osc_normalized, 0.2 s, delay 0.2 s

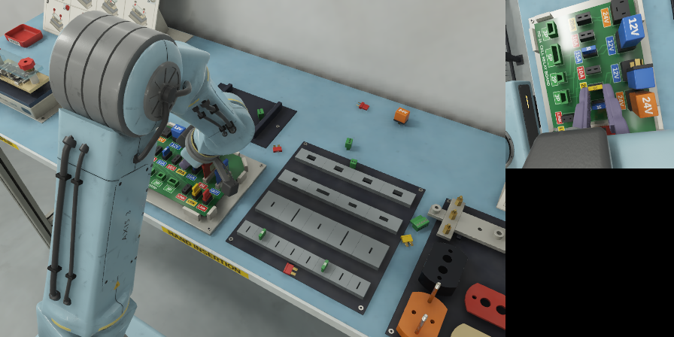R 446 141 44, 1 59 -81, 100 0 1, 18. Camera 12 -327 703, 55 39 -74, 53 -84 -5

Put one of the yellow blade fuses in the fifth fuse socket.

[-0.006, 0.002, 0.001, -0.014, 0.003, -0.001, 0.09]
